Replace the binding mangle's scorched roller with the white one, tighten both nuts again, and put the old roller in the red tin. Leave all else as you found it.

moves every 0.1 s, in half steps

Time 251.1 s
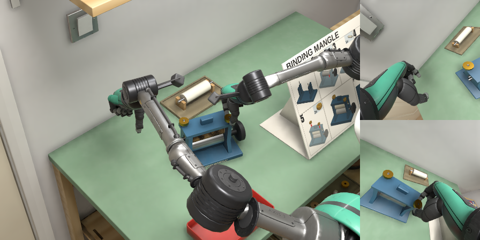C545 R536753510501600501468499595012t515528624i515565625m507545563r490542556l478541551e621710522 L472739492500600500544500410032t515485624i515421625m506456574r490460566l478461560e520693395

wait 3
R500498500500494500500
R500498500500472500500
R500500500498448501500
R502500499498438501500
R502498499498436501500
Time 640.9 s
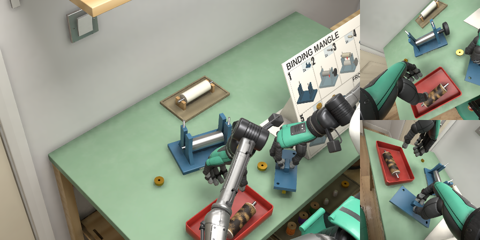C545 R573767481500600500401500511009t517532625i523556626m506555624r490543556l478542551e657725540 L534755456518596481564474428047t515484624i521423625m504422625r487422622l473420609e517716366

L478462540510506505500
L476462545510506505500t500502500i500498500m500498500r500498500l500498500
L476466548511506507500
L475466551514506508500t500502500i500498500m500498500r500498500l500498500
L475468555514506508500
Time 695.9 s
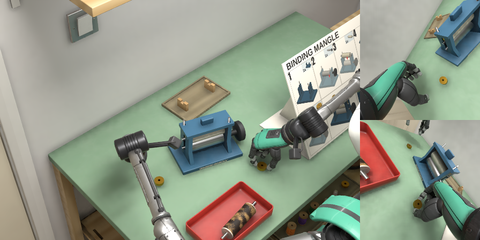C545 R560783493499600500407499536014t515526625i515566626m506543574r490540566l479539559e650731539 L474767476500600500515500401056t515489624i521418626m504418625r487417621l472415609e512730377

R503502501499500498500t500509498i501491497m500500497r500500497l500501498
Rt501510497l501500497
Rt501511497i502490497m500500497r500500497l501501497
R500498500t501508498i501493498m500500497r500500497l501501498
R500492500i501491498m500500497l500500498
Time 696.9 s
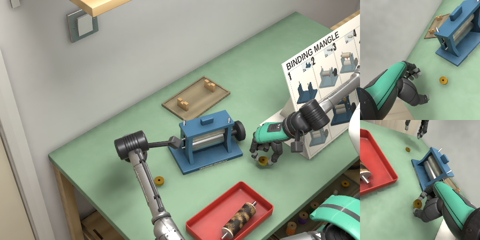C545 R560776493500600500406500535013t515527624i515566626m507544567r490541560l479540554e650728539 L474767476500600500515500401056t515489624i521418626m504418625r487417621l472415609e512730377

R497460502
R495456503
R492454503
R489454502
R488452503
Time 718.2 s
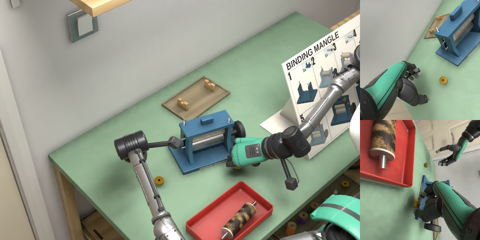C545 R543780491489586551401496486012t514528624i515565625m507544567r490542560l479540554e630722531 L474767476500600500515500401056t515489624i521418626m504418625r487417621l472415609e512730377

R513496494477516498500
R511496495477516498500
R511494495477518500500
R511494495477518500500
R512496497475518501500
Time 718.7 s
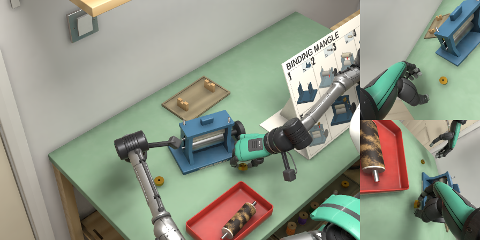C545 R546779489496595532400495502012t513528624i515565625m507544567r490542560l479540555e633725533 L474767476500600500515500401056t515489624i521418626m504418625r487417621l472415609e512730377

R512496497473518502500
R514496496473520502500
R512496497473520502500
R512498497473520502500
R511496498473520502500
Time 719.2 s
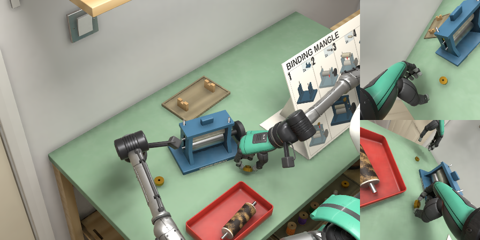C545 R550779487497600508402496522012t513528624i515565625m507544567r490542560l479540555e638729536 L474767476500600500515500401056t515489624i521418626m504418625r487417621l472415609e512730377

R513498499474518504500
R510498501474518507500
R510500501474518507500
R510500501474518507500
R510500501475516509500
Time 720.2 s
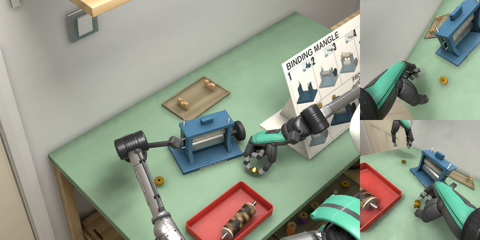C545 R554779486478592468415497552012t513528624i515565625m507544568r490542560l479540555e655740539 L474767476500600500515500401056t515489624i521418626m504418625r487417621l472415609e512730377

R510502501480514513500
R509504499480512513500
R506504501481512512500
R503502501481512512500
R503502501484512512500
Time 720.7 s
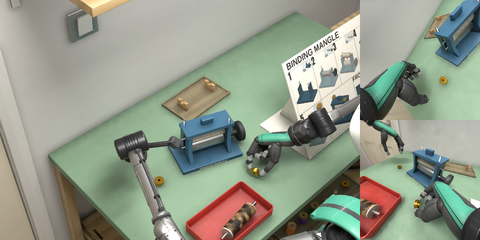C545 R555780486463582456421498562012t513528624i515565625m507544568r490542560l479540555e663745539 L474767476500600500515500401056t515489624i521418626m504418625r487417621l472415609e512730377

R504502502486510511500
R504502500486510511500
R503504501486510511500
R503504501487508510500
R504504502489506509500
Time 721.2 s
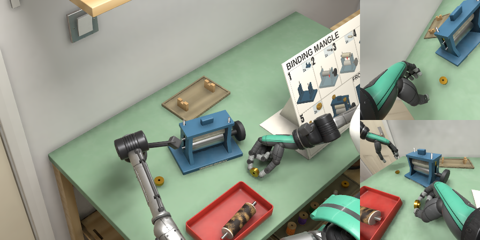C545 R555780486452572450427499568012t513528624i515565625m507544568r490542560l479540555e669750538 L474767476500600500515500401056t515489624i521418626m504418625r487417621l472415609e512730377

R504504500489506509500
R503504501491506508500
R503504501493506507500
R502502499496504505500
hold
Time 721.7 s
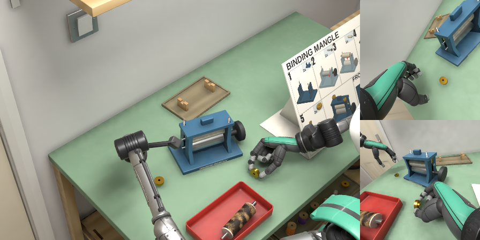C545 R556781486446566448430499571012t513528624i515565625m507544568r490542560l479540555e673754536 L474767476500600500515500401056t515489624i521418626m504418625r487417621l472415609e512730377

hold
R500500500
hold
R500502500
R500502500
R500502500
R500502500
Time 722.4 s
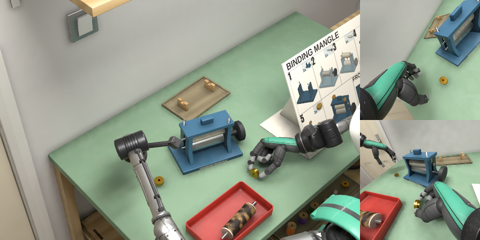C545 R555781486446566448430499571012t513528624i515565625m507544568r490542560l479540555e673754536 L474767476500600500515500401056t515489624i521418626m504418625r487417621l472415609e512730377

R500504500
hold
R500502500
R500502500
R502502499
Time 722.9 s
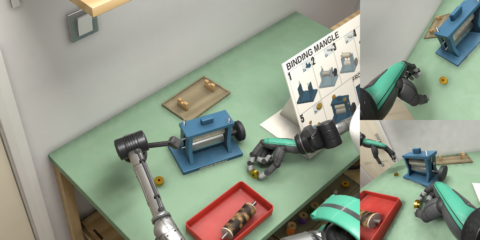C545 R555783486446566448430499571012t513528624i515565625m507544568r490542560l479540555e673754536 L474767476500600500515500401056t515489624i521418626m504418625r487417621l472415609e512730377

R502502499
R500502500
R501502502
R500504500
R500500500
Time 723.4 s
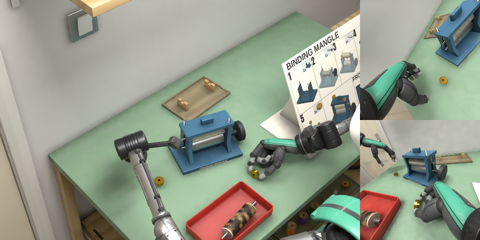C545 R555783486446566448430499571012t513528624i515565625m507544568r490542560l479540555e673755536 L475767476500600500515500401056t515489624i521418626m504418625r487417621l472415609e512730377

hold
R500498500
hold
hold
hold
hold
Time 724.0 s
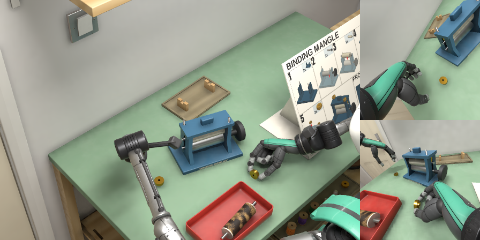C545 R555783486446566448430499571012t513528624i515565625m507544568r490542560l479540555e673755536 L474767476500600500515500401056t515489624i521418626m504418625r487417621l472415609e512730377

hold
R500500500
hold
R501500502
R502500503
hold
R501500502
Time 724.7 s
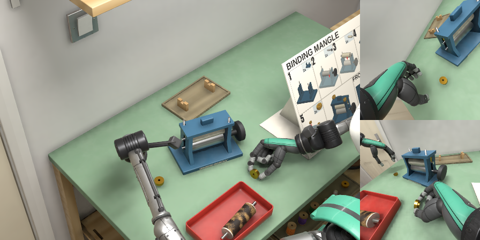C545 R556783487446566448430499571012t513528624i515565625m507544568r490542560l479540555e674754536 L475767476500600500515500401056t515489624i521418626m504418625r487417621l472415609e512730377

R503500501
R504500502
hold
R501502502
R504502502
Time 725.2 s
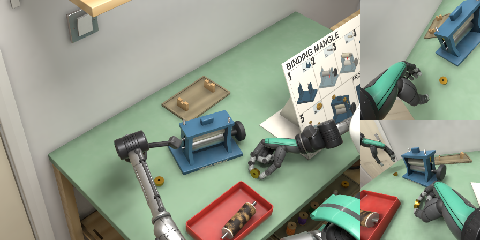C545 R556783487446566448430499571012t514528624i515565625m507544568r490542560l479540555e674754536 L474767476500600500515500401056t515489624i521418626m504418625r487417621l472415609e512730377

hold
hold
hold
R500500500t500503500i500497500
Rt500501500i500499500
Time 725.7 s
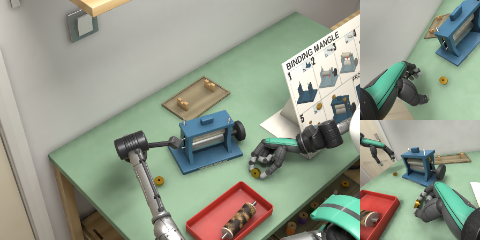C545 R556783487446566448430499571012t513528624i515566625m507544568r490542560l479540555e675754536 L474767476500600500515500401056t515489624i521418626m504418625r487417621l472415609e512730377

Rt500499500i500501500
Rt500498500i500501500
Rt500498500i500502500
Rt500497500i500503500
Rt501493500i500507500m500500502r500500501l500500501
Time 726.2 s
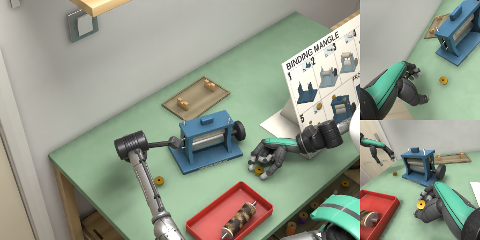C545 R556783487446566448430499571017t513525624i515569625m507544568r490542560l479540555e675754536 L474767476500600500515500401056t515489624i521418626m504418625r487417621l472415609e512730377

Rt501490500i500510500m500499503r500499503l500499502
Rt501492500m500500505r500498503l500498503
Rr500499503
Rm499500503l500500502
Rr500500502
Rl500500502
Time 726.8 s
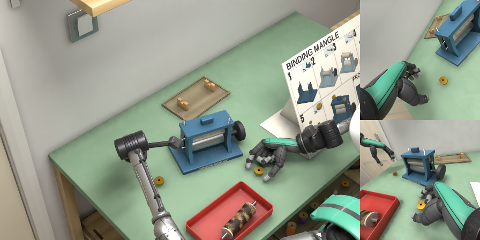C545 R556783487446566448430499571030t514515624i515578625m506543574r490540566l478539559e675754536 L474767476500600500515500401056t515489624i521418626m504418625r487417621l472415609e512730377

hold
R500498500i500501500
R500492500t501500500
R500486500501500497500t501499500
R500482500502500496500
R500480500504500495500t500499500i500501500
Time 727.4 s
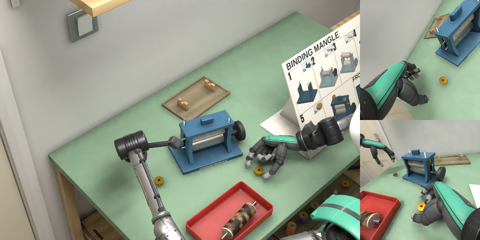C545 R556781487447567449430500572031t515515624i515579625m506543574r490540566l478539560e674753536 L474767476500600500515500401056t515489624i521418626m504418625r487417621l472415609e512730377

R500482500507498493500
R499484498508498490500t500499500i500501500
R501486497511496488500i500501500
R502486499515496486500t500498500i500502500
R502486499517494482500i500501500
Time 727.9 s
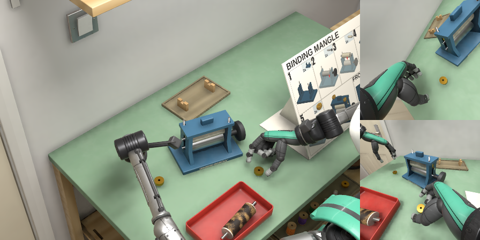C545 R557777488456577455428500570034t515513624i515581625m506543574r490540566l478539560e669748538 L474767476500600500515500401056t515489624i521418626m504418625r487417621l472415609e512730377

R499486498519494481500t500498500i500501500
R500486500522492479500i500501500
R500486500524492478500
R499486498522492479500t500499500i500501500
R499486498523494481500t500499500i500501500
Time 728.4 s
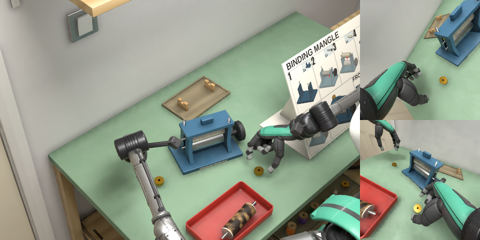C545 R557774488474592469424500565036t515512624i515582625m506543574r490540566l478539560e658741539 L474767476500600500515500401056t515489624i521418626m504418625r487417621l472415609e512730377

R499486498522494482500i500501500
R499488498520494483500t500499500i500501500
R501490497520494483500i500501500
R501492497519496486500t500499500i500501500
R498492497518496487500t500499500i500501500
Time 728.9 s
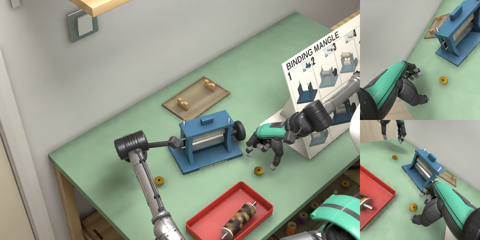C545 R558772488489598486421500561038t515510624i515583625m506543574r490540566l478539560e647734538 L474767476500600500515500401056t515489624i521418626m504418625r487417621l472415609e512730377

R498492497518496487500t500499500i500501500
R499494498516496488500
R499494498513496490500
R499496498512496493500
R500496500510498494500
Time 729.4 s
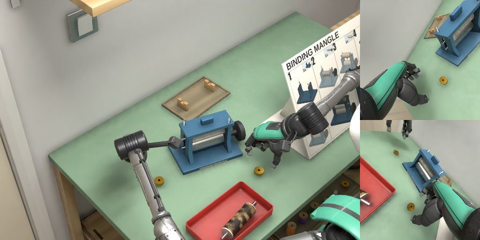C545 R558771488499600498419500558039t515510624i515584625m506543574r490540566l478539560e639730536 L474767476500600500515500401056t515489624i521418626m504418625r487417621l472415609e512730377

hold
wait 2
Ri500501500
Rt500496501i501505501m500500507
Rt500489501i504512501m499505526
Rt500483500i506517500m499529545
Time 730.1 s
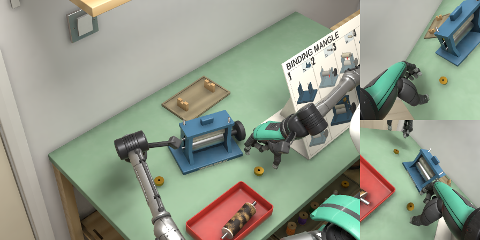C545 R558771488500600500419500558052t515502625i518594626m504544592r490540566l478539560e638729536 L474767476500600500515500401056t515489624i521418626m504418625r487417621l472415609e512730377

Rt500483498i504514498m501553541
Ri503508498m502555523
Ri503504499m500533505
Rm500516500
hold
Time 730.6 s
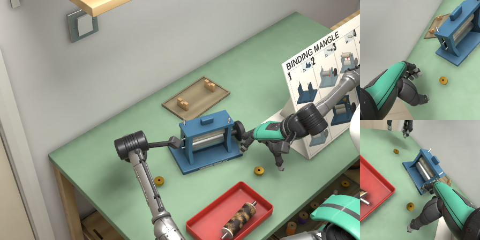C545 R558771488500600500419500558096t515488623i523606624m506605626r490540566l478539560e638729536 L474767476500600500515500401056t515489624i521418626m504418625r487417621l472415609e512730377

R500500500t500503501i500496501m500499500
R500504500i500498501m500497500l501500499
R499506498t500499500m500500499l501500500
R499508498t500503501i500494501m500497500
R500510500t500509501i500490501m500491500
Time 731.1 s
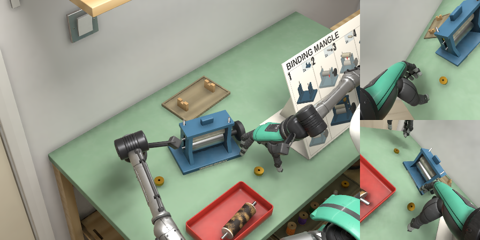C545 R558772488500600500419500558095t515491624i523599626m506602625r490540566l479539560e638730536 L474767476500600500515500401056t515489624i521418626m504418625r487417621l472415609e512730377

R500512500t500513501i500488500m500488500
R500512500t500506501i500500499m501500500
R499510498t500503500i501500500m500499500r500500499l500501499
R499510498t500500499i500498500m500496500r500500501l500501500
R500510500t500506499i500491500m500488500
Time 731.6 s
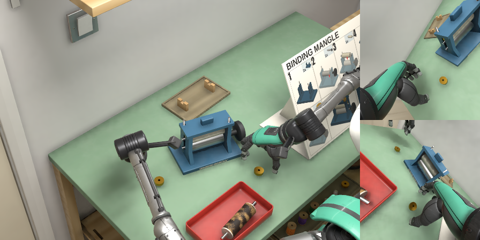C545 R557775488500600500419500558076t515501625i524591626m506593625r490540566l479539559e638731535 L474767476500600500515500401056t515489624i521418626m504418625r487417621l472415609e512730377

R500510500t500509499i500490499m500488500r500500501
R502510499t500511500i500490500m500489500
R502512499t500504500i500499500m500498500r500500499
R500512500t500499500i500499500m500499500l500499500
R500510500t500503500i500495500m500496500
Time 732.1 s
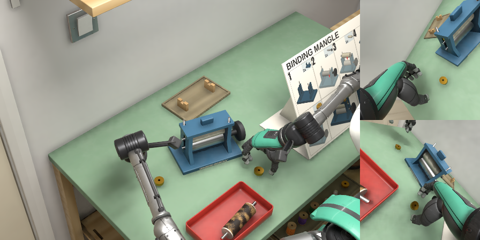C545 R557778488500600500419500558058t515510624i524583625m506582625r490540566l479539560e638732536 L474767476500600500515500401056t515489624i521418626m504418625r487417621l472415609e512730377

R502510499502500499500i500495500
R502512499t500505500i500495500m500495500
R500512500t500504500i500497500m500497500
R500512500t500504500
R499510498i500498500m500498500
